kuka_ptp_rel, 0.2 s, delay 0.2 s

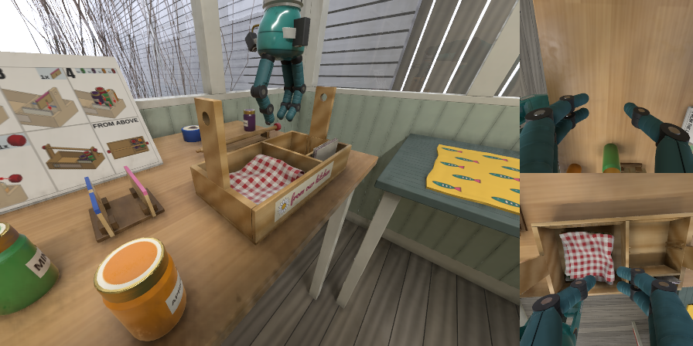R joints 76 87 -63 116 -82 88 -43, 392 -331 162, 0 -1 -100, 0 -100 1, 29, tips 0 -24 145, 12 22 147, -12 22 147. L joints 79 79 -67 111 -85 87 49, 422 297 141, 0 0 -100, 100 0 0, 49, tips 0 34 146, 12 -33 146, -12 -32 146. Torso joints 486. Base. Head -45 30. Camera 173 -64 228, 61 -61 -50, -71 -71 0

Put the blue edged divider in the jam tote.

R: PTP_REL {A1 0.69, A2 -1.63, A3 0.19, A4 1.60, A5 -0.17, A6 0.51, A7 3.27}
R: GRIP(28.7)
L: PTP_REL {A1 -0.02, A2 0.11, A3 0.03, A4 0.13, A5 0.02, A6 -0.03, A7 0.03}
L: GRIP(49.6)
SET_base({forward 3.6, left -14.9, turn_left 0.00})
